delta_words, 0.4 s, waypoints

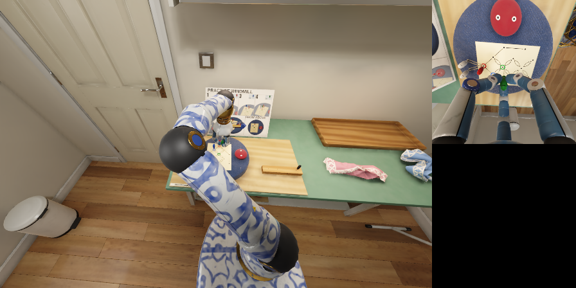R 32 574 485, 0 100 0, -50 0 -87, 8, tips 0 -12 147, 10 6 146, -11 6 147. Base. Head 0 50. Camera 1540, 0 77 64, 100 0 0

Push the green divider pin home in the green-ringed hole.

R left 14 down 19 away 3 tipaway 0 close 8t500506497i495498498m507496497 B500500500 E499500
